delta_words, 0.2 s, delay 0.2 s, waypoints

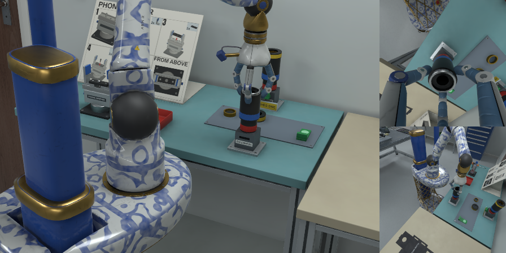R 178 603 1392, 0 100 -1, 28 1 96, 50, tips 0 -33 146, 28 17 146, -29 16 147. Base. Camera 1619, 1 45 89, 100 -2 0

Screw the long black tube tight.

R left 1 up 1 away 1 cw 55 close 14t500512497i487491496m514491495 B500500500
